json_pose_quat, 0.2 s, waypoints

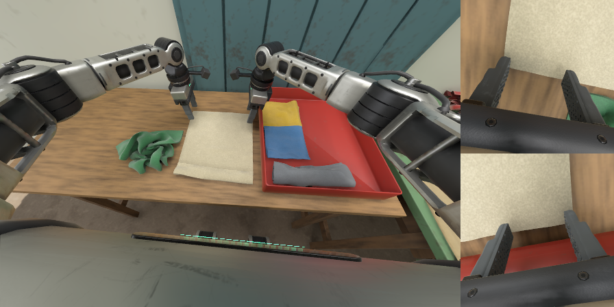R 556 -31 851, -1 14 -99, 100 3 0, 60. L 558 195 850, 0 -10 -99, -100 -3 0, 60. Base. Head 5 58. Camera 109 6 1269, 53 5 -85, 9 -100 0
{"right": {"position": [0.556, -0.031, 0.851], "rotation": [0.052, -0.694, -0.717, -0.048], "gripper": 0.060}, "left": {"position": [0.558, 0.195, 0.850], "rotation": [0.035, 0.717, -0.695, 0.037], "gripper": 0.060}, "base": [0.000, 0.000, 0.000], "head": [0.088, 1.011]}

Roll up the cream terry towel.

{"right": {"position": [0.564, -0.033, 0.821], "rotation": [0.049, -0.694, -0.717, -0.043]}, "left": {"position": [0.564, 0.193, 0.820], "rotation": [0.035, 0.714, -0.698, 0.036]}, "base": [0.000, 0.000, 0.001]}
